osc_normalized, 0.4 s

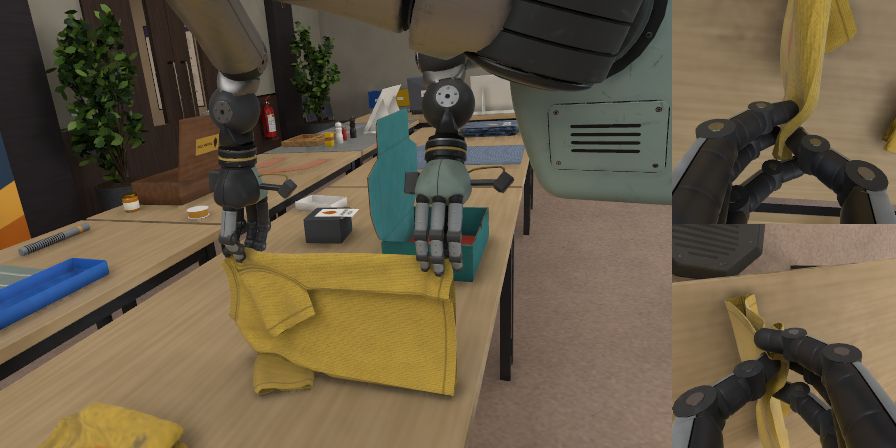R 266 38 200, -10 41 -91, -22 88 42, 0, tips 0 -12 143, 23 -11 139, 0 6 148, -23 -8 143. L 585 119 202, 11 2 -99, -25 97 0, 1, tips 0 9 144, 23 1 144, 0 -9 148, -23 13 139. Base. Camera -31 655 480, 58 -76 -30, -80 -59 -9

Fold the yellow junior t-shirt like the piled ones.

[0.038, -0.160, -0.167, 0.000, 0.000, 0.000, 1.00, 0.000, 0.000, 0.000, 0.000, 0.000, 0.000, 0.000, 0.000, 0.000, 0.000, 0.000, 0.000, 0.037, -0.160, -0.176, 0.011, -0.023, 0.002, 1.00, 0.000, 0.000, 0.000, 0.000, 0.000, 0.000, 0.000, 0.000, 0.000, 0.000, 0.000, 0.000, 0.000, 0.000, 0.000]
